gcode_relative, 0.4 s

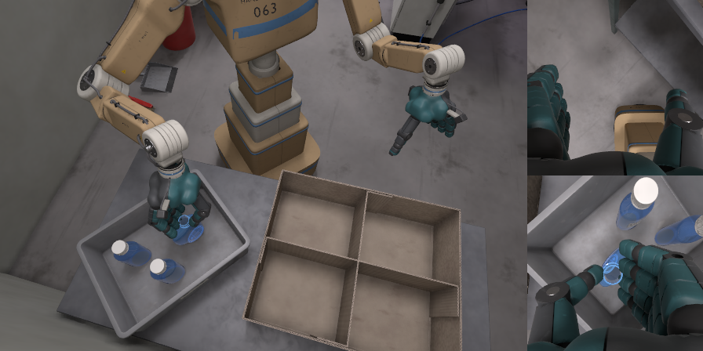R 487 -534 161, 27 -24 -93, -56 -83 5, 21, tips 0 -30 180, 43 16 184, 14 16 184, -14 16 184, -43 16 184. L 595 239 103, 26 0 -97, 0 -100 0, 156, tips 0 97 180, 43 -93 183, 14 -93 183, -14 -93 183, -43 -93 183. Camera 826 -453 953, -39 20 -90, 50 87 -2

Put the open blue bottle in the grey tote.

T1 G91 G1 X0.6 Y-0.1 Z-6.1 A0.0 B0.0 C0.0 S6.5
